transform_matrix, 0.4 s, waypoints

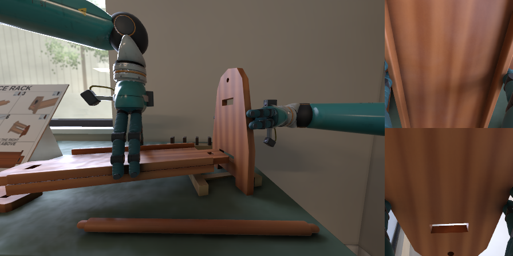R 485 -161 152, -11 99 -3, -99 -11 0, 126, tips 0 -81 142, 12 80 143, -12 75 146. L 462 68 77, 1 0 -100, 99 11 1, 126, tips 0 76 145, 12 -78 144, -12 -78 144. Base. Head -9 6. Camera 179 -14 160, 98 -15 -10, -15 -99 0
right matrix: 0.007 -0.994 -0.112 0.485 -0.030 -0.113 0.993 -0.161 -1.000 -0.004 -0.030 0.152; gripper: 0.126; thumb: 0.000 -0.081 0.142; index: 0.012 0.080 0.143; middle: -0.012 0.075 0.146
left matrix: -0.106 0.994 0.012 0.462 0.994 0.106 -0.004 0.068 -0.006 0.012 -1.000 0.077; gripper: 0.126; thumb: 0.000 0.076 0.145; index: 0.012 -0.078 0.144; middle: -0.012 -0.078 0.144
base: 0.000 0.000 0.000
head: -0.150 0.100

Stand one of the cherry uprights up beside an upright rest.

right matrix: 0.012 -0.994 -0.112 0.484 -0.029 -0.113 0.993 -0.161 -1.000 -0.008 -0.030 0.152; thumb: 0.000 -0.052 0.150; index: 0.012 0.060 0.149; middle: -0.012 0.051 0.152
left matrix: -0.113 0.993 0.016 0.462 0.994 0.113 -0.008 0.059 -0.010 0.015 -1.000 0.078; gripper: 0.122; thumb: 0.000 0.046 0.151; index: 0.012 -0.062 0.150; middle: -0.012 -0.050 0.152
